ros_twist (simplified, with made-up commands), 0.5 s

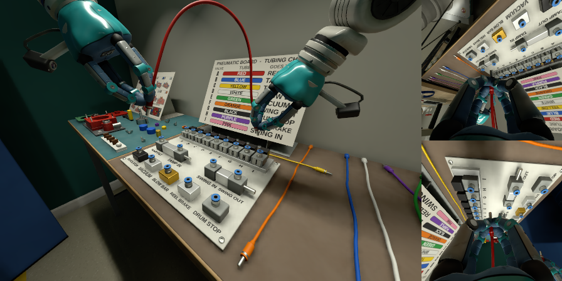R 461 -112 152, 30 42 -86, -22 91 36, 4, tips 0 -5 122, 5 0 122, 0 12 121, -14 0 122. L 424 118 214, 10 -46 -88, 55 76 -33, 4, tips 0 4 121, 7 0 122, 0 -14 122, -13 0 122. Base. Head 0 25. Camera 167 -1 250, 91 0 -42, 0 -100 0

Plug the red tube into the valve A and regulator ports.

right_twist: {linear: {x: 0.001, y: -0.002, z: -0.001}, angular: {x: 0.00, y: 0.00, z: 0.00}}
right_gripper: {position: 0.000}
right_thumb: {thumb_x: 0.000, thumb_y: 0.000, thumb_z: 0.000}
right_index: {index_x: 0.000, index_y: 0.000, index_z: 0.000}
right_middle: {middle_x: 0.000, middle_y: 0.000, middle_z: 0.000}
right_ring: {ring_x: -0.002, ring_y: 0.000, ring_z: 0.002}
left_twist: {linear: {x: 0.001, y: 0.000, z: -0.001}, angular: {x: 0.00, y: 0.00, z: 0.00}}
left_gripper: {position: 0.000}
left_thumb: {thumb_x: 0.000, thumb_y: 0.000, thumb_z: 0.000}
left_index: {index_x: 0.000, index_y: 0.000, index_z: 0.000}
left_middle: {middle_x: -0.002, middle_y: 0.000, middle_z: 0.002}
left_ring: {ring_x: 0.000, ring_y: 0.000, ring_z: 0.000}
cmd_vel: {linear: {x: 0.022, y: -0.012}, angular: {z: 0.271}}
head: {pan: 0.00, tilt: 0.00}
